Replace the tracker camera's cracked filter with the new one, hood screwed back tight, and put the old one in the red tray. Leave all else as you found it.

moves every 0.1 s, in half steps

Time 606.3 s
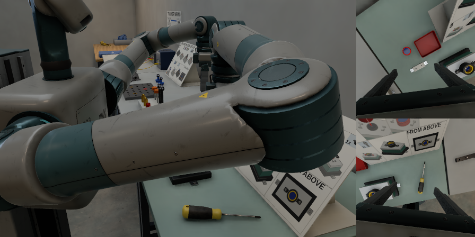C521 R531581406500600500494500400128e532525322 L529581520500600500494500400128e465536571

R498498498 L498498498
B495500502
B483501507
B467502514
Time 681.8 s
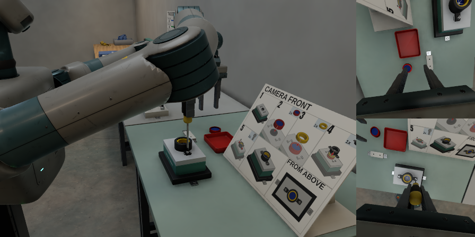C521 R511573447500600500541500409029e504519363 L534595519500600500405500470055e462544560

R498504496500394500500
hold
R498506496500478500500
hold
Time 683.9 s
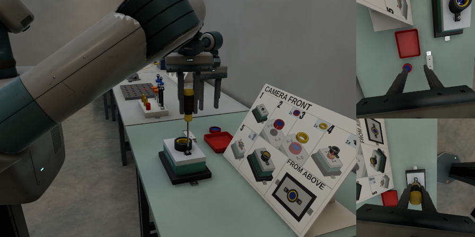C521 R511572447500600500400500502029e494501363 L534595519500600500405500470055e462544560

R498496498500652500500
R498496498500652500500
R496498498500652500500
R496498498500652498500e454448524
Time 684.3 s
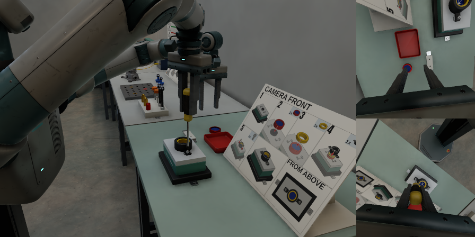C521 R511572447499600500437500578029e488492365 L534595519500600500405500470055e462544560

R496498496500652498500
R496496498500650500500
R498496498500650500500e444452541
R498498498500650500500
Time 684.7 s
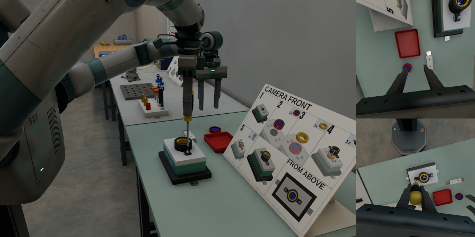C521 R510572447500600500519500598029e479483370 L534595519500600500405500470055e462544560

R498498498500644500500
R498500498500604500500
R498502498
R498510496
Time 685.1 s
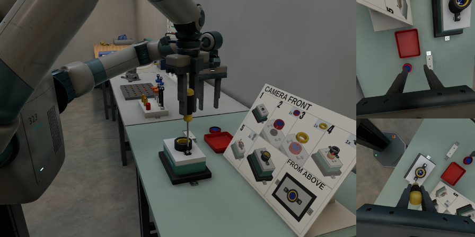C521 R510572447500600500575500566029e471477376 L534595519500600500405500470055e462544560

R498512496500496500500
R498510496500452500500
R498506498500406500500
R498506498500368500500
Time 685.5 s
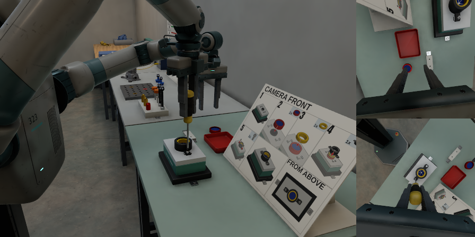C521 R510573447500600500561500579029e474479374 L534595519500600500405500470055e462544560

R500506498500352500500e565554466
R500506496500348500500
R498506496502348500500
R498504496502348500500
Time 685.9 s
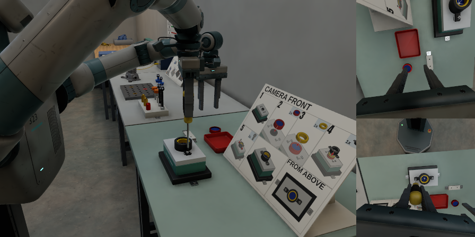C521 R511573447501600500481500598029e483487368 L534595519500600500405500470055e462544560

R498504498500346502500e556564479
R498504498500346502500
R498504498500346502500
R498504496500346502500e545562488
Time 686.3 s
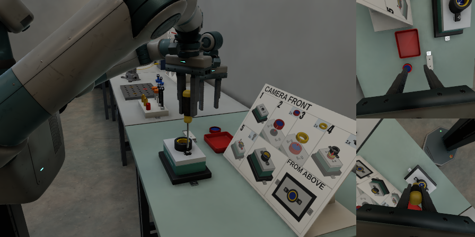C521 R511573447501600500418501558029e491496364 L534595519500600500405500470055e462544560

R498504496500346502500
R498504496500346502500
R498504496500346500500
R498504496500348500500e532558501
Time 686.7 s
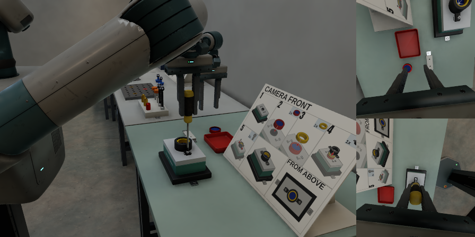C521 R511573447500600500407500464029e497505362 L534595519500600500405500470055e462544560

R498504496500348500500
R498504496500348500500
R498504496498346500500e526552506
R498504496498346500500
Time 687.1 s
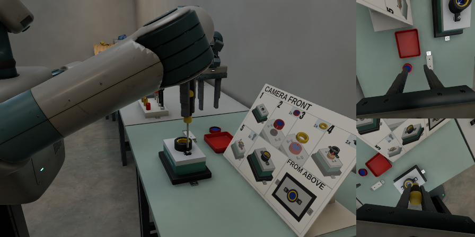C521 R511573447500600501467501406029e502513362 L534595519500600500405500470055e462544560

R498504498498346500500
R498504496498346500500
R498504496498354500500e515544509
R500504496500394500500
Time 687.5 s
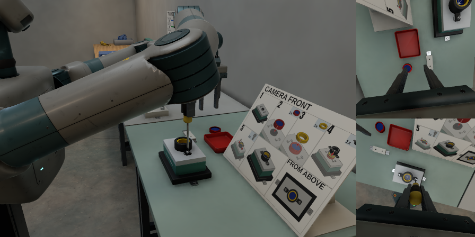C521 R511573447500600500551500414029e505521363 L534595519500600500405500470055e462544560

hold
hold
hold
hold
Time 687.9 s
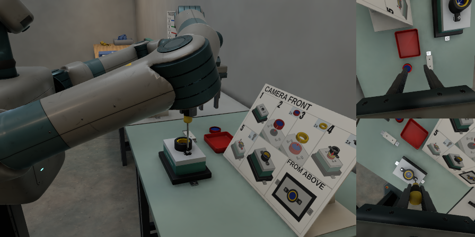C521 R511573447500600501570501429029e505522363 L534595519500600500405500470055e462544560

hold
R498496498
R498490498498506500500
R498486498498548500500
R498486498498594500500
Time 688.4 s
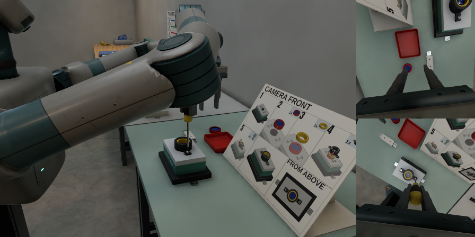C521 R511572447499600500560500420029e505521364 L534595519500600500405500470055e462544560

R496492498500630498500e486462499
R498496498500646498500e484460499
R498496496502650500500
R498496496502652500500e480458498
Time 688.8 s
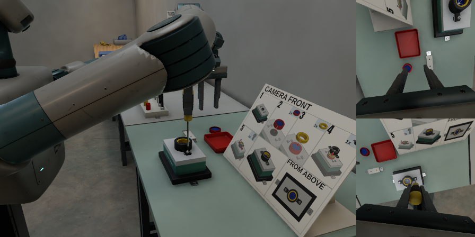C521 R511572447500600500494500400029e502515363 L534595519500600500405500470055e462544561

R498498498502652500500
R498498498500652500500
R498496498500652500500e476454504
R498496496500652500500
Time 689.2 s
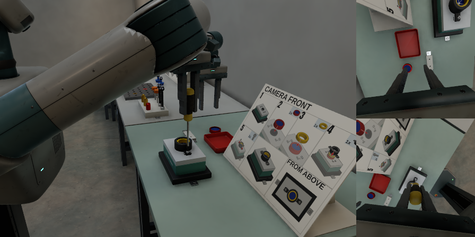C521 R511572447500600500413500450029e498507363 L534595519500600500405500470055e462544560

R498496496500652500500
R496498498500650500500e467450509
R496498498500650498500
R498498498500652498500
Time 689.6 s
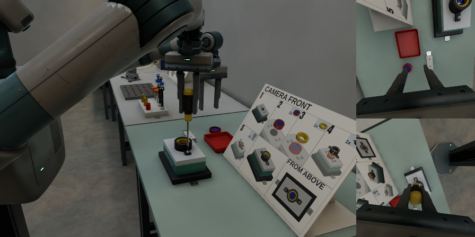C521 R511572447500600500406500534029e493498364 L534595519500600500405500470055e462544560

R496496498500652498500
R498496498502652500500e456450520
R498498498502652500500
R498498498500652500500
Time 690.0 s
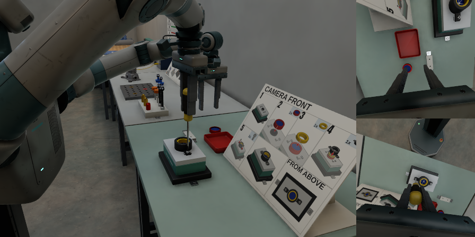C521 R511572447499600500466499594029e485489366 L534595519500600500405500470055e462544560

R496498498500652500500
R496496498500650500500
R498496498500650500500e442454545
R498498498498644500500
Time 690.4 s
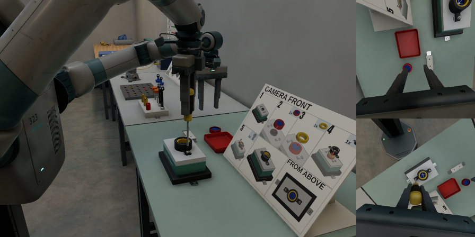C521 R510572447499600501540500592029e476481371 L534595519500600500405500470055e462544560

R498500498498604500500
R498504498
R498508498
R498512496500496498500
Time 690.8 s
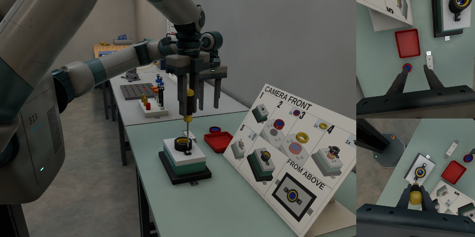C521 R511573447500600500576500565029e471477376 L534595519500600500405500470055e462544560

R498510496500452500500
R498506496500406498500
R498506496500368500500
R500506496500352500500
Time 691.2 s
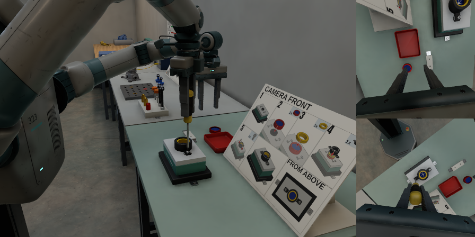C521 R510573447501600499534500594029e476481373 L534595519500600500405500470055e462544560

R500506496500348502500
R500504496500348502500e563562470
R498504498500346502500
R498504498500346502500
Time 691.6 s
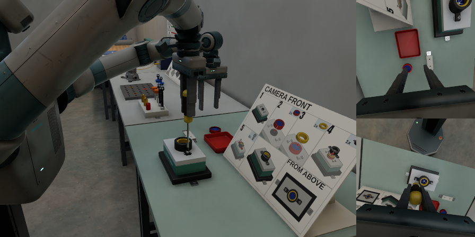C521 R511573447501600500451501587029e485489367 L534595519500600500405500470055e462544560

R498504496500346502500e552562481
R498504496500346502500
R498504496500346502500
R498504496500346502500e543562490
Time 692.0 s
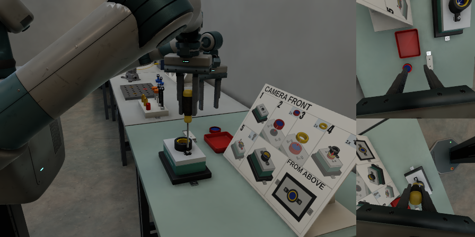C521 R511573447501600500402501518029e493498364 L534595519500600500405500470055e462544560

R498504496500348502500
R498504496500348500500
R498504496500346500500
R498504496500346500500e530556501
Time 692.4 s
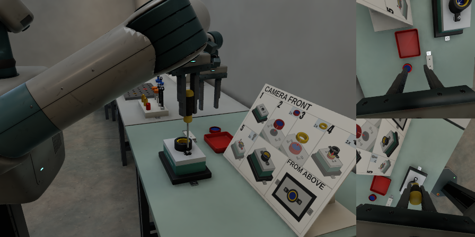C521 R511573447501600500423501436029e498507362 L534595519500600500405500470055e462544560

R498504496500346500500
R498504496498346500500
R498504496498346500500
R498504496498346500500e521550508
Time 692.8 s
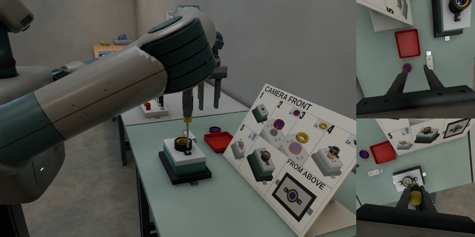C521 R511573447500600500500500400029e502515362 L534595519500600500405500470055e462544560

R498504496500346500500
R498504496500354500500
R498504496498396500500
R500506498498442500500
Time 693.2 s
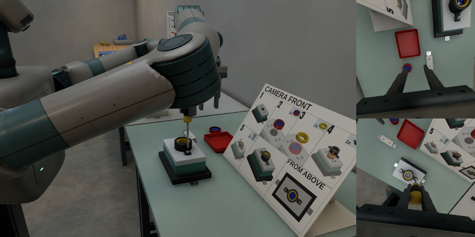C521 R511573447500600501564501423029e505522363 L534595519500600500405500470055e462544560

hold
hold
R498506496
hold
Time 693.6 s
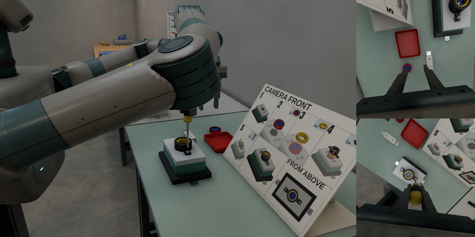C521 R511573447500600501571500429029e505523364 L534595519500600500405500470055e462544560

R498500496
R498492498
R498488498498526500500
R498486498500572500500e488470501
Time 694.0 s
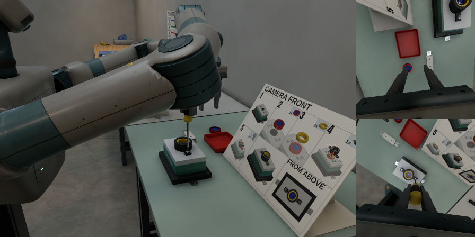C521 R511572447500600500566500425029e505522364 L534595519500600500405500470055e462544560

R498488498500616498500
R498492498500640498500
R498496498500648500500
R500498498502650500500e482462498
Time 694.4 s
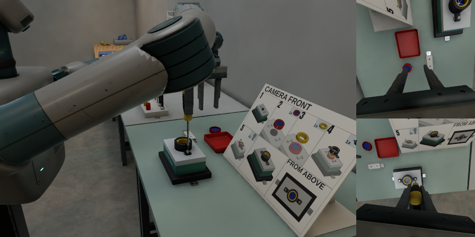C521 R511571447500600499494500400029e502515363 L534595519500600500405500470055e462544561

R500498498502652500500
R500496496502652500500
R498496496500652500500e476454500
R496498496500652500500
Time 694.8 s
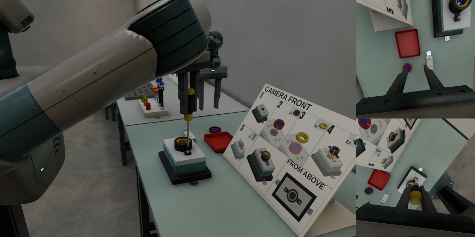C521 R511571447500600500419500441029e499508363 L534595519500600500405500470055e462544560

R498496496500652500500
R498498496500652500500e469452505
R498498496500652498500
R496498496500652498500
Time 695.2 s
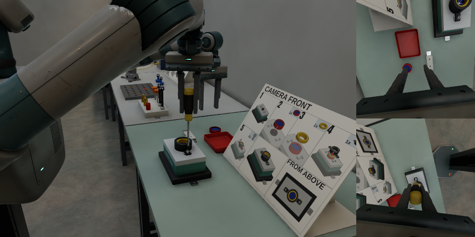C521 R511572447500600500403500524029e493499363 L534595519500600500405500470055e462544561

R496496498500650498500e461450514
R496496498502650500500
R496496498502652500500e454448524
R496498498500652500500
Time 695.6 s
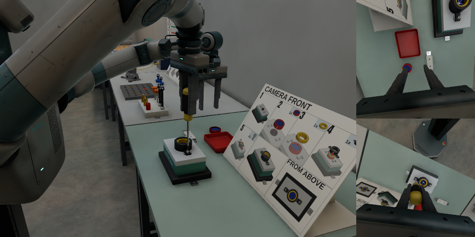C521 R511572447500600500456499590029e487490366 L534595519500600500405500470055e462544560

R496496498500652500500
R496496498498650500500
R498496498500652498500e442454543
R498498498500652500500
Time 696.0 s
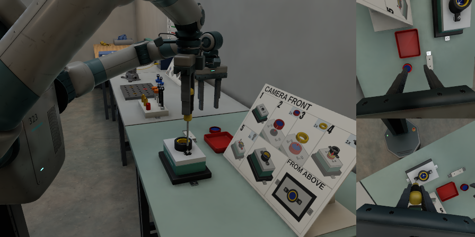C521 R511572447500600500540500592029e477482371 L534595519500600500405500470055e462544560

R498498498500626498500
R498502498500578500500
R498506498
R498512498500510500500
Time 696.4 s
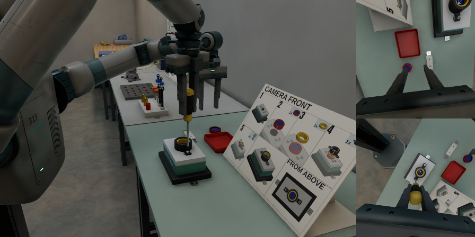C521 R510572447500600500576500565029e471477376 L534595519500600500405500470055e462544560

R498512496500476500500
R498508496500428500500
R498504496500384500500e553538471
R498504496500358500500
